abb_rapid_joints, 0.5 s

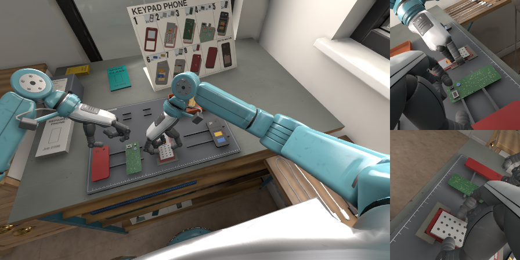R joints 54 15 -52 89 77 -87 -28, 406 0 12, -29 -5 -96, 0 100 -5, 22, tips 17 21 107, 17 72 108, 6 45 63. L joints 56 29 -39 83 91 -99 -42, 449 146 55, -35 0 -94, -1 100 0, 29, tips 16 -17 107, 16 -77 107, 6 -43 74. Torso joints 295. Base. Camera 142 -20 480, 56 -16 -81, -28 -96 0
T_ROB_R: MoveAbsJ [53.5,15.0,-51.9,88.9,76.8,-86.7,-28.2], vmax, fine, tool0;
T_ROB_R: g_MoveTo 22.4;
T_ROB_R: Set_thumb [16.9,20.8,106.6];
T_ROB_R: Set_index [17.0,71.7,108.0];
T_ROB_R: Set_middle [6.2,44.6,63.1];
T_ROB_L: MoveAbsJ [55.9,29.2,-39.4,83.0,91.0,-98.6,-42.0], vmax, fine, tool0;
T_ROB_L: g_MoveTo 28.9;
T_ROB_L: Set_thumb [16.3,-16.6,106.7];
T_ROB_L: Set_index [16.5,-77.4,107.1];
T_ROB_L: Set_middle [6.2,-43.5,74.1];
Set_torso [295.3];
Set_base [0.0,0.0,0.0];

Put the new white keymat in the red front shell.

T_ROB_R: MoveAbsJ [53.2,14.9,-52.1,89.1,76.5,-86.4,-28.1], vmax, fine, tool0;
T_ROB_R: g_MoveTo 7.1;
T_ROB_R: Set_thumb [16.7,25.7,105.0];
T_ROB_R: Set_index [18.0,64.4,105.6];
T_ROB_L: g_MoveTo 28.7;
T_ROB_L: Set_thumb [16.1,-16.2,106.4];
T_ROB_L: Set_middle [6.2,-43.5,74.0];
